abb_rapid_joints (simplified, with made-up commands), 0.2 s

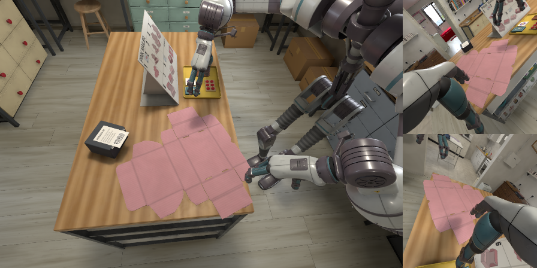R joints 51 68 -24 133 71 -69 11, 550 -249 991, 0 0 -100, 76 65 0, 119, tips 21 -13 152, 30 130 154, 6 130 155. L joints 41 43 -2 134 63 -95 1, 551 250 997, 0 0 -100, -77 64 0, 119, tips 21 14 152, 30 -130 154, 6 -130 154. Torso joints 459. Base. Camera 885 335 1574, -30 -48 -83, -89 45 6
T_ROB_R: MoveAbsJ [50.8,68.3,-24.2,133.3,70.9,-68.8,11.0], v10, fine, tool0;
T_ROB_R: g_MoveTo 119.0;
T_ROB_R: Set_thumb [21.3,-13.5,151.9];
T_ROB_R: Set_index [29.9,129.6,153.6];
T_ROB_R: Set_middle [5.7,130.2,154.5];
T_ROB_L: MoveAbsJ [41.5,43.2,-1.9,133.6,62.7,-95.0,0.9], v10, fine, tool0;
T_ROB_L: g_MoveTo 119.0;
T_ROB_L: Set_thumb [21.4,13.5,151.9];
T_ROB_L: Set_index [29.9,-129.6,153.6];
T_ROB_L: Set_middle [5.8,-130.1,154.5];
Set_torso [458.5];
Set_base [0.0,0.0,0.0];

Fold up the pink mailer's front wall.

T_ROB_R: Set_thumb [21.3,-13.4,152.0];
T_ROB_L: Set_index [28.9,-129.6,153.6];
T_ROB_L: Set_middle [5.8,-122.1,155.0];
Set_base [0.0,-0.2,0.0];
